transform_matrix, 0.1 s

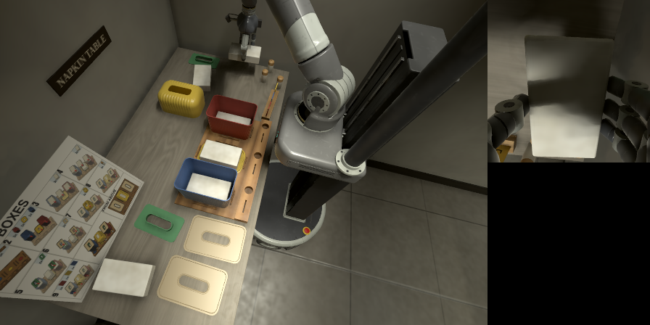R 419 -473 135, 0 -1 -100, 10 -99 1, 86, tips 0 -58 176, 30 51 178, 0 51 178, -30 51 178. Base. Camera 204 553 836, 7 -48 -88, -96 -26 7
matrix: 0.994 0.105 0.005 0.419 0.105 -0.994 -0.006 -0.473 0.004 0.006 -1.000 0.135; gripper: 0.086; thumb: 0.000 -0.058 0.176; index: 0.030 0.051 0.178; middle: 0.000 0.051 0.178; ring: -0.030 0.051 0.178
base: 0.000 0.000 0.000

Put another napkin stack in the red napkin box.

matrix: 0.995 0.105 0.000 0.417 0.105 -0.995 -0.001 -0.454 0.000 0.001 -1.000 0.179; gripper: 0.071; thumb: 0.000 -0.047 0.176; index: 0.030 0.045 0.178; middle: 0.000 0.045 0.178; ring: -0.030 0.045 0.178
